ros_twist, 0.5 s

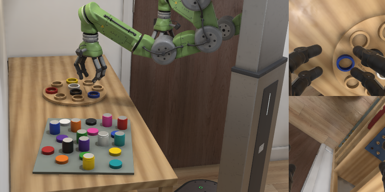R 411 -97 140, 0 0 -100, 0 100 0, 126, tips 18 -74 147, 18 74 147, -18 74 147, -18 -74 147. L 418 387 127, 0 -1 -100, 99 15 0, 43, tips 18 30 146, 18 -29 146, -18 -29 146, -18 29 146. Base. Camera -798 1706 802, 54 -75 -39, -80 -60 5

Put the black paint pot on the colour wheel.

right_twist: {linear: {x: 0.000, y: 0.000, z: 0.000}, angular: {x: 0.00, y: 0.00, z: 0.00}}
right_gripper: {position: 0.126}
right_thumb: {thumb_x: 0.000, thumb_y: 0.000, thumb_z: 0.000}
right_index: {index_x: 0.000, index_y: 0.000, index_z: 0.000}
right_middle: {middle_x: 0.000, middle_y: 0.000, middle_z: 0.000}
right_ring: {ring_x: 0.000, ring_y: 0.000, ring_z: 0.000}
left_twist: {linear: {x: -0.067, y: 0.105, z: -0.001}, angular: {x: 0.02, y: 0.00, z: 0.69}}
left_gripper: {position: 0.043}
left_thumb: {thumb_x: 0.000, thumb_y: 0.000, thumb_z: 0.000}
left_index: {index_x: 0.000, index_y: 0.000, index_z: 0.000}
left_middle: {middle_x: 0.000, middle_y: 0.000, middle_z: 0.000}
left_ring: {ring_x: 0.000, ring_y: 0.000, ring_z: 0.000}
cmd_vel: {linear: {x: 0.000, y: 0.000}, angular: {z: 0.000}}
